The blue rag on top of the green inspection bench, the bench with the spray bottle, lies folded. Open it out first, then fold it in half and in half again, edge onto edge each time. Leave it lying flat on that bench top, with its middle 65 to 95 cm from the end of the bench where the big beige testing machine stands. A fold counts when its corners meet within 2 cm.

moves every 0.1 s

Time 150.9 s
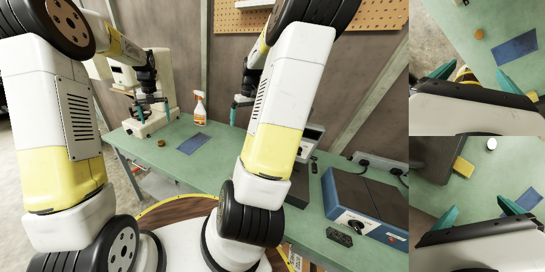C535 R552595410500600500403500475110e545495328 L441590407500600500597500525110e437500321

R500499499500500500460 L500499499500500500460
R497501502500495500460 L503502499500502500460
R491505506500486500460 L508506498500505500460
R487508510500478500500 L512510498500508500500
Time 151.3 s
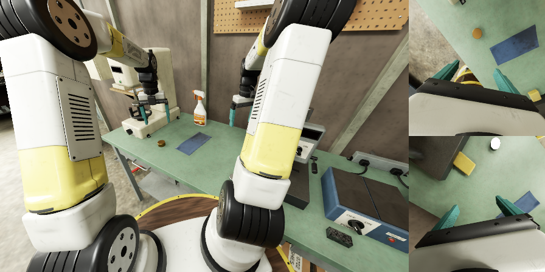C535 R550597412500600500408500461092e545496329 L444592407500600500598500519085e438500322

R484510513501474500460 L515512499500511500460
R483511515501471500460 L517512499500512500460
R482511515500470500462 L517512499501512500466
R482511515500471500500 L517513498500511500500
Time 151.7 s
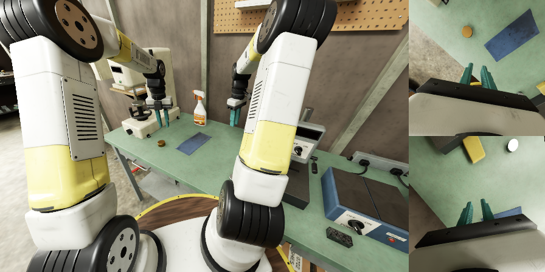C535 R542602419500600499434499425025e545499337 L451598407500600500600500501024e439501323

R482511515501471500500 L517513498500511500500
R482511514501471500500 L517513499500512499500
R483511514500470500500 L517513498500512499500
R483511515500470500500 L517513498501511500500
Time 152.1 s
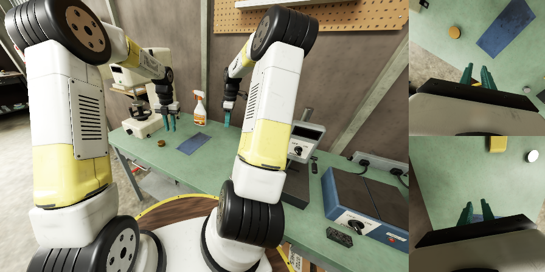C535 R535607426500600499474499403025e545504344 L459604406500600500599500483024e441503326

R483511515501471500500 L517513499501511500500
R482511515501471500500 L517513499500512500500
R482511515501471500500 L517513498500512500500
R482511515500471500500 L517513499500511500500
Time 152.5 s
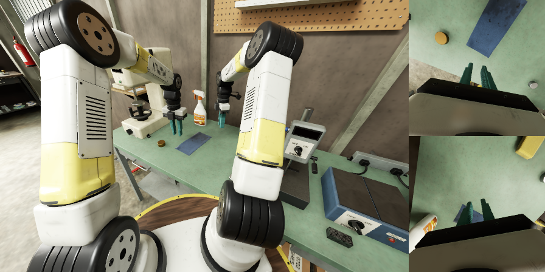C535 R527613433500600500519500402025e544510352 L467610406500600500594500466024e443505329

R482512515500470500500 L517513499500511500500
R481516516501470500500 L518517499500512500500
R480520516501471500500 L519524498500512500500
R480525516500473500500 L518529498500510500500
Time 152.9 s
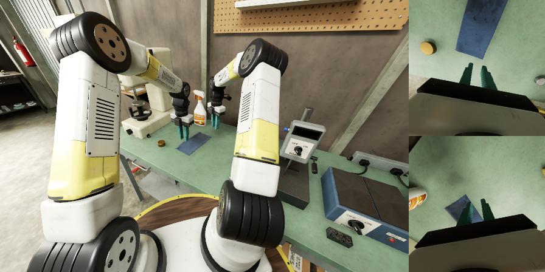C535 R520620440500600500557500418025e543518362 L474618406500600500587500451024e446508334

R481528515500477500500 L517532498501509499500
R485526513501482500500 L515529499501508499500
R488520509501486500500 L512523499500506500500
R492511505501491500500 L507514498500503500500
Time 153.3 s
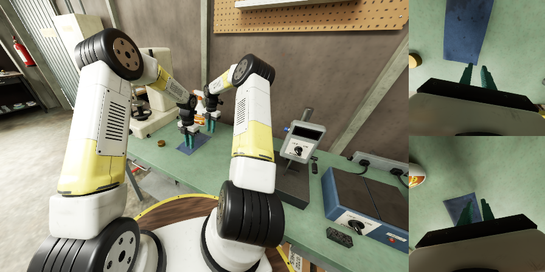C535 R512632446500600499580499439025e541528370 L482632406500600499581500441024e449514340

R496504502 L502505498
hold
hold
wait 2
R500498498 L499499499
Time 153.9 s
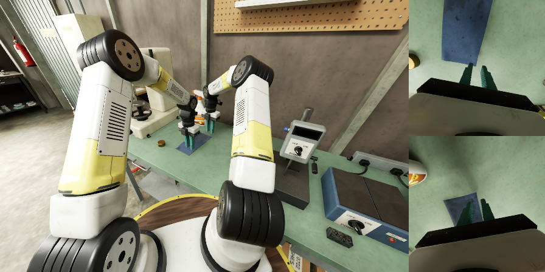C535 R512632447500600500580500440025e541529371 L482632406500600500581500441024e450514341

R500498497 L498498499
hold
L499499498
hold
hold
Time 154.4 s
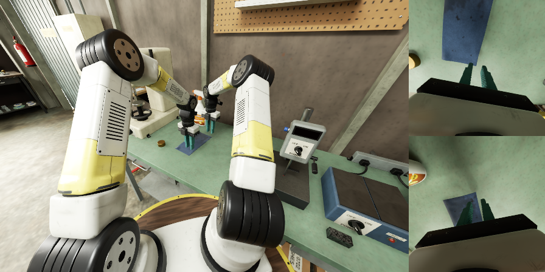C535 R512632447500600500580500440025e541528371 L482632406500600500581500441024e449514340

R496510502 L495510503500501500500
R494521506500501500500 L492522507
R494526506 L492527506
R496524503 L495524503501501500500
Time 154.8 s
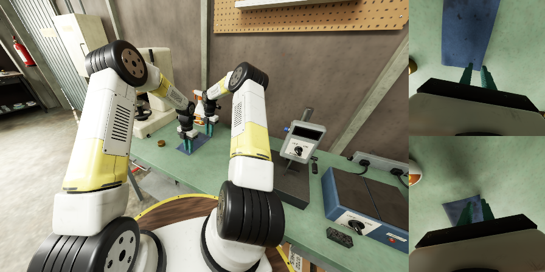C535 R510641449500600500580500440025e539534374 L479642408500600499580500440024e449518345

R498518501 L497519501
R499513500 L498513500
R499506499 L499506499
L499505498
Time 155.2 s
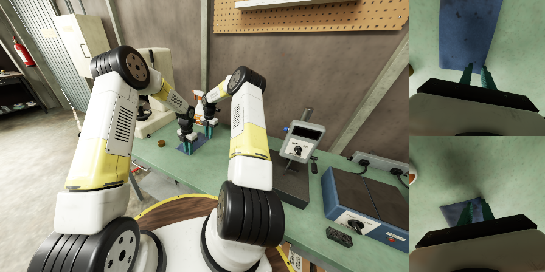C535 R510645450500600500580500440025e539537377 L479645409500600500580500439024e449521347

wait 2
R500502498500500500490 L499503498500500500490
R500500498500500500490 L499501498500500500490
R499500498500500500490 L499501498500500500490
hold
L499501498500500500493
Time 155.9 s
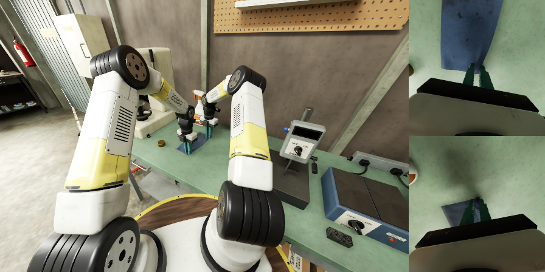C535 R510645450500600501580500439015e539536376 L479645409500600500579500439014e449521347

R500501498499500500493 L499501498500500500493
R500500498499500500493 L499501498500500500493
R500500498500500500493 L499501498500500500494
hold
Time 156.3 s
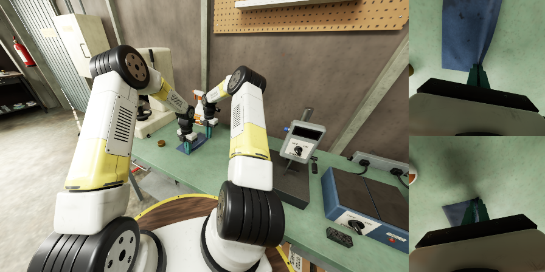C535 R510645450500600500580500439008e539537376 L479645409500600500579500439003e449521347

hold
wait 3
R499494499 L499494499
R498487501 L497487500
R495478503 L494478503
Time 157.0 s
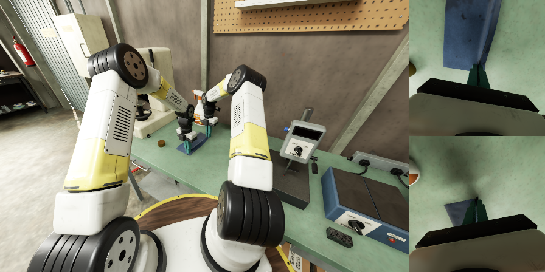C535 R509643450500600500580500439006e539536375 L478643409500600500579500439003e449520346

R493474503500500500495 L493474504
R494482501 L495482502
hold
R500499499
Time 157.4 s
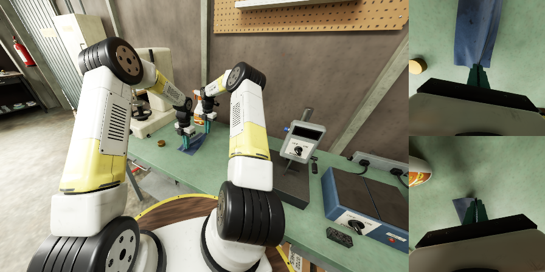C535 R507636451500600500580500439006e537534375 L476635411500600500579500439003e447517344

hold
hold
hold
R502509497 L502509497
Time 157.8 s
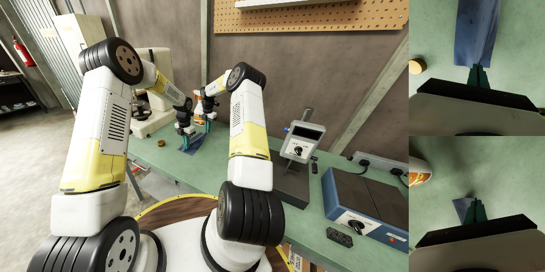C535 R508636451500600500580500439004e537534375 L476636411500600500580500439003e447517344

R505518495 L505518495
R506520495 L505520494
R504516496 L503516495
R501509496 L502509497
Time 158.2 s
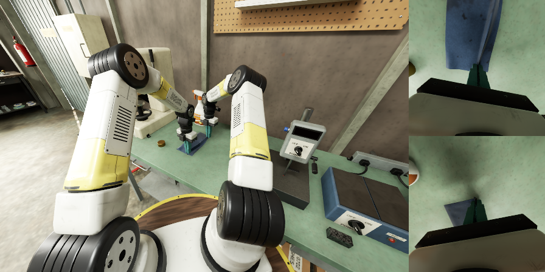C535 R510644450500600500580500439004e539536376 L478644409500600500580500439003e449520346

R500502498
hold
L499499499
R500500499500500500520
hold
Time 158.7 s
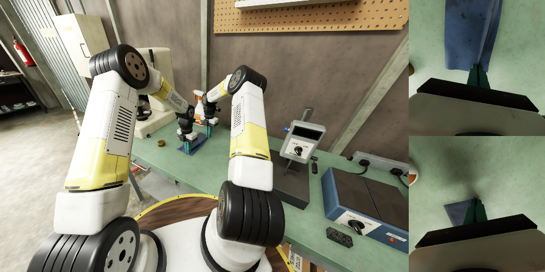C535 R510644450500600500580500439004e539536376 L479644409500600500579500439003e449520347

hold
hold
hold
hold
R499497499
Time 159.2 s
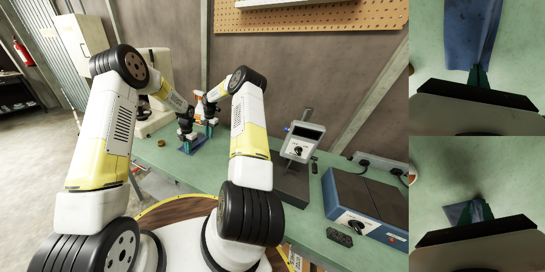C535 R510645450500600500580500439024e539536376 L479644409500600500579500439003e449520346

R497491500
R494483502
R487474508
R482471512
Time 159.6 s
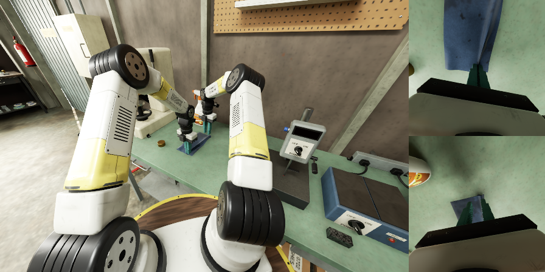C535 R506636453500600500580500439024e537535375 L479644409500600500579500439003e449520346

R487481508
hold
R500499499
hold
R500499497 L500498499
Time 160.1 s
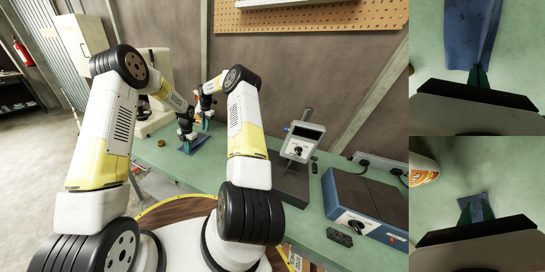C535 R504633454500600500580500439024e534536376 L479644409500600500579500439003e449520346

R501498492 L500488501
R503497487 L500477502
R504496484 L499471503
R503497484 L499471504
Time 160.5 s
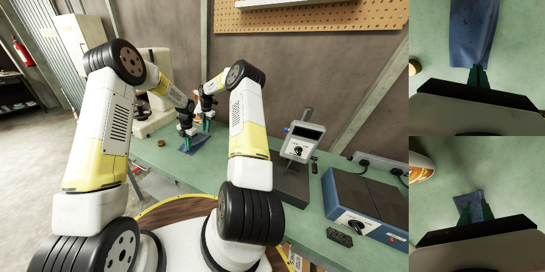C535 R505632450500600500579500439024e537531373 L479636410500600501579500439003e449517344

R502498485 L500476503
R502498489 L500481502
R501498493 L500489500
hold
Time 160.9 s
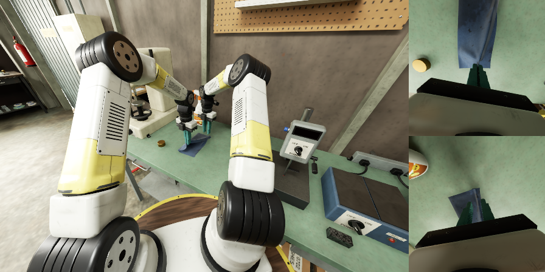C535 R506632445500600500580500439024e538528371 L479628411500600500579500439003e448515341

hold
hold
R497507494
R495515489 L499499499
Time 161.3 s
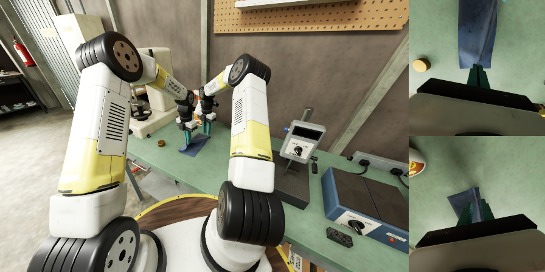C535 R505634444500600500580500439024e538528370 L479628411500600500579500439003e448515341

R496518490
R497518493
R498515496
R498510498
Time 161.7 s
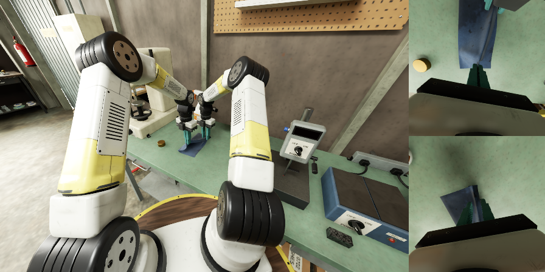C535 R505642442500600500579500439024e538529372 L479628412500600500579500439003e448515341

R499505499
hold
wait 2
R499499498500500500490
R499500497500500500490
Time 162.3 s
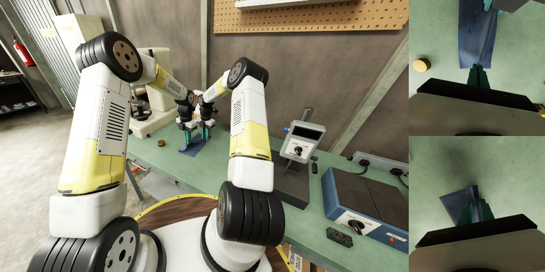C535 R504643441500600500580500439024e538530372 L479628412500600500579500439003e448515341

R499500497501500500490
hold
R499499499500500500493
R499499499500500500493
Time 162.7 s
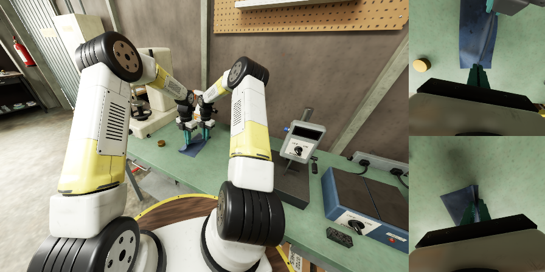C535 R504643441500600500579501439010e538530372 L479628412500600500579500439003e448515341

R500499499500500500495
hold
hold
hold
R497490501 L497501499
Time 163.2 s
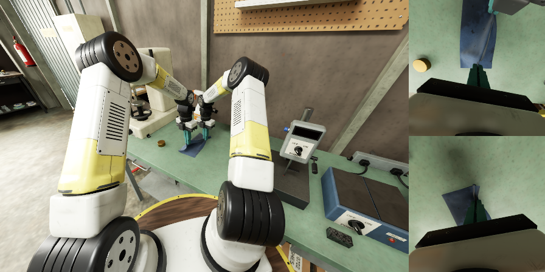C535 R504643441500600500579501439003e538530372 L479628412500600500579500439003e448515341

R496481503 L495503499
R495478504 L494504499
R494478504 L494504499
R495481504 L495503499
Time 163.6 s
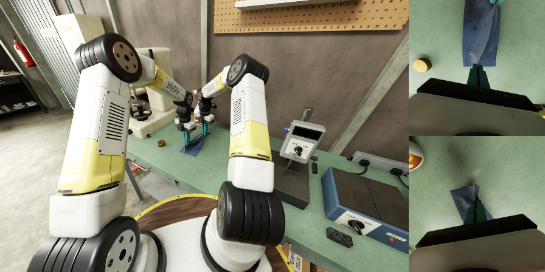C535 R503636443500600500580501439003e536528371 L477629412500600500579500439003e447515342

R497485503 L496502499
R498492500
R499497499
R500499499
hold
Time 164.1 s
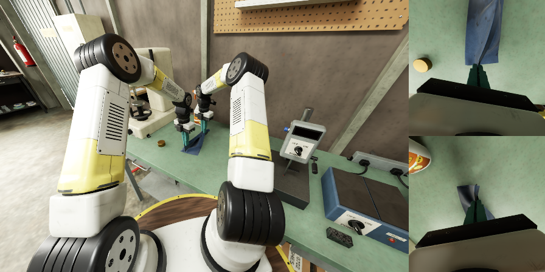C535 R501631444500600500580501439003e536527370 L476630412500600500579500439003e447516342

hold
hold
R503508497 L503492501
R505516495 L506485504
R507519494 L508482506
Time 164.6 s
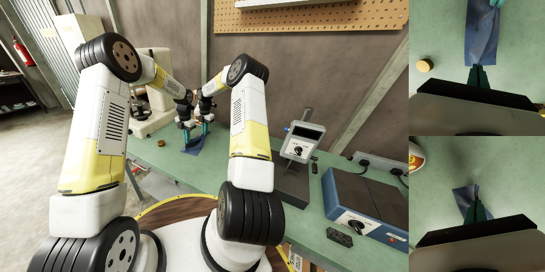C535 R503635443500600500580500439003e537528371 L478626413500600500579500439003e447515342

R506519493 L507482506
R505517494 L506485505
R503512495 L504489504
R502506497 L502493501
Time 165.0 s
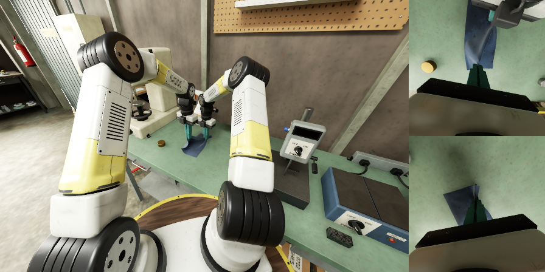C535 R505642441500600500579500439003e538529372 L480621416500600500579500439003e449515342

hold
hold
hold
R500499499500500499531
hold
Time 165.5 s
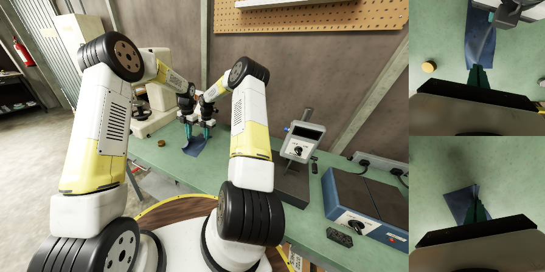C535 R505642441500600500579500439003e538530372 L480620416500600500579500439003e449515341

R499499498500500500500
hold
hold
hold
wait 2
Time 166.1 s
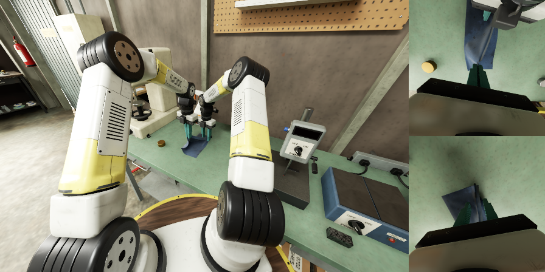C535 R505642441500600500579500439034e538530372 L480620416500600500579500439003e449515341

R500497499 L499500498
R499487499 L498499497
R497474499 L497497496
R495467498 L497496496
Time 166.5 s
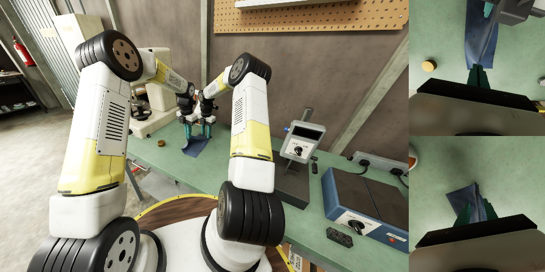C535 R505635441500600500579500439034e538527370 L479620415500600500579500439003e448514341

R494466498 L498496496
R495475498 L498497497
R498489499
hold
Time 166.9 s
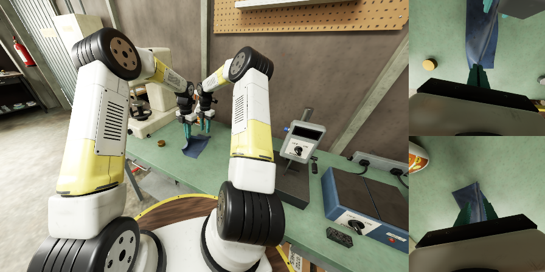C535 R503627441500600500579500439034e537523367 L479619414500600500579500439003e448513340

hold
R499499498
hold
hold
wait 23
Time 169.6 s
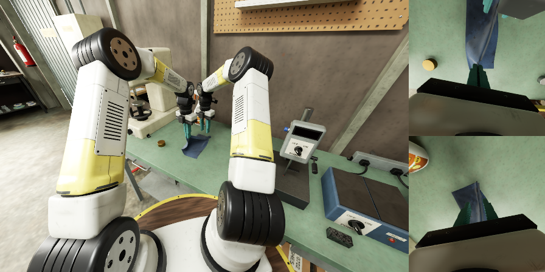C535 R503627441500600500579500439034e537523367 L479619414500600500579500439003e448513340

R499502496495501504494
R499506494490503508500
R499509494487503510500
R498509492487503511500
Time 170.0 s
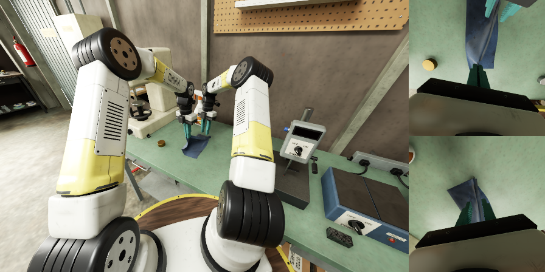C535 R503630439488598485577500436028e541530371 L479619414500600500579500439003e448513340

R497513491488503510500
R497516491491503508500
R496516493495502505500
R497513494
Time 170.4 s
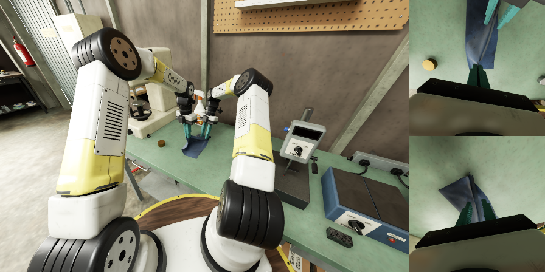C535 R502636436477594475575500434028e545539376 L479619414500600500579500439003e448513340

R497507496
R499501498
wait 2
R499500499500500500472
R499501498
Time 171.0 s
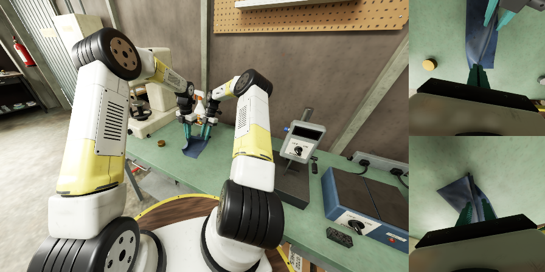C535 R501638436477594474575500434028e545540376 L479619414500600500579500439003e448513340

hold
hold
hold
hold
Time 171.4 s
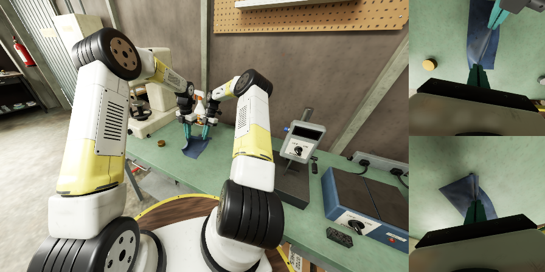C535 R501639435477594474575500434003e545540376 L479619414500600500579500439003e448513340

hold
hold
R499497500501499499500
R495487506506498495500 L495500500
R491475511510497491500 L491501501
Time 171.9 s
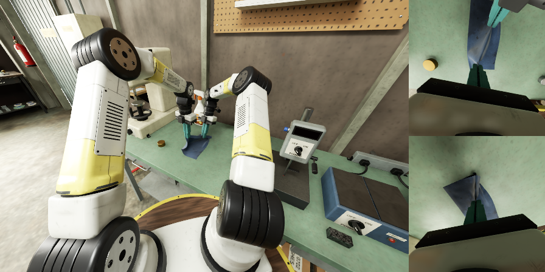C535 R500635438482596479576500435003e543537375 L478620415500600500579500439003e448514340

R488469514513497489500 L488501502
R488468515514497489500 L488501502
R490472513512497491500 L490501502
R492478510509498493500 L493501501
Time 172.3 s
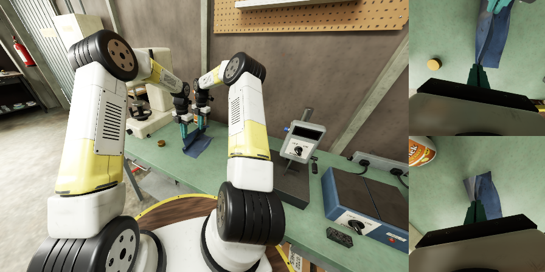C535 R496622444497600497579500439003e534527370 L473620416500600500579500439003e446514341

R496488505505499496500 L496500500
hold
R500499499
hold
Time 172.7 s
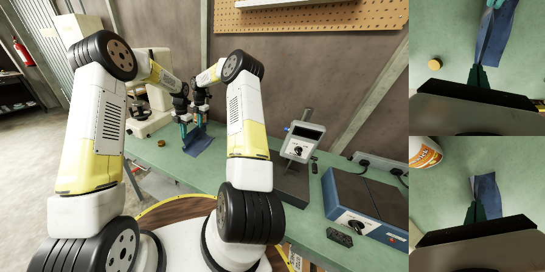C535 R495620445500600500579500439003e532525369 L473620416500600500579500439003e445514341

hold
hold
hold
hold
hold
